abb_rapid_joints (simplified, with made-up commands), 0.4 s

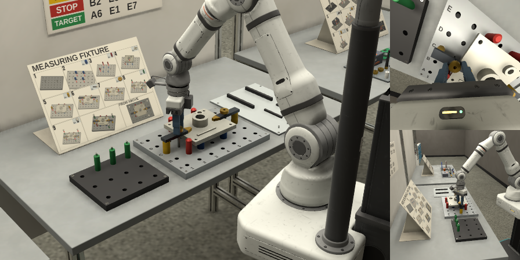R joints 11 29 112 0 40 148, 542 -90 92, 0 1 -100, 35 -94 -1, 33. Torso joints 535. Camera -390 1185 949, 49 -72 -48, -83 -56 0
MoveAbsJ [10.7,28.8,111.7,0.5,39.7,148.3], v10, fine, tool0;
g_MoveTo 33.1;
Set_torso [535.2];

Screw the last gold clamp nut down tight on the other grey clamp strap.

MoveAbsJ [10.6,28.8,111.6,0.4,40.0,151.7], v10, fine, tool0;
g_MoveTo 43.9;
